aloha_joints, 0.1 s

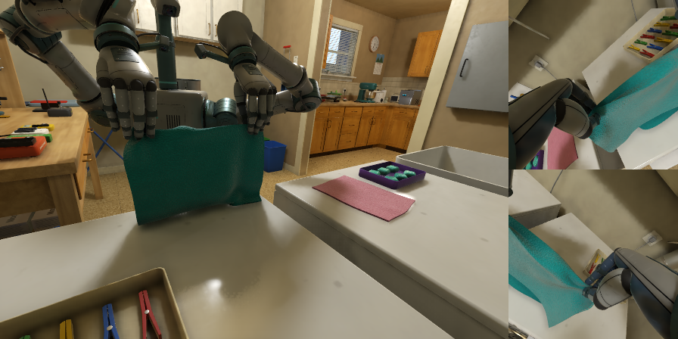R joints 140 14 65 85 102 66 -165, 534 92 197, -1 0 -100, 85 52 -1, 0, tips 17 36 123, 22 52 120, 4 48 123, -12 48 120, -28 50 106. L joints 149 74 70 126 -45 -130 119, 426 274 193, -2 0 -100, -88 -47 2, 3, tips 17 -46 118, 20 -65 123, 5 -62 125, -13 -57 120, -27 -58 108. Torso joints 664. Camera 936 249 284, -93 8 -35, 6 100 5
[2.605, 1.289, 1.221, 2.193, -0.782, -2.263, 2.081, 0.03, 0.017, -0.046, 0.118, 0.020, -0.065, 0.123, 0.005, -0.062, 0.125, -0.013, -0.057, 0.120, -0.027, -0.058, 0.108, 2.447, 0.251, 1.136, 1.484, 1.783, 1.150, -2.876, 0.00, 0.017, 0.036, 0.123, 0.022, 0.052, 0.120, 0.004, 0.048, 0.123, -0.012, 0.048, 0.120, -0.028, 0.050, 0.106, 0.664]

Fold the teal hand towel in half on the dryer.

[2.707, 1.250, 1.208, 2.201, -0.619, -2.358, 2.181, 0.00, 0.021, -0.074, 0.100, 0.020, -0.042, 0.116, 0.005, -0.045, 0.117, -0.013, -0.056, 0.119, -0.028, -0.059, 0.108, 2.512, 0.310, 1.154, 1.546, 1.797, 1.218, -2.898, 0.00, 0.022, 0.079, 0.096, 0.018, 0.028, 0.108, 0.005, 0.036, 0.115, -0.012, 0.048, 0.120, -0.028, 0.050, 0.106, 0.664]
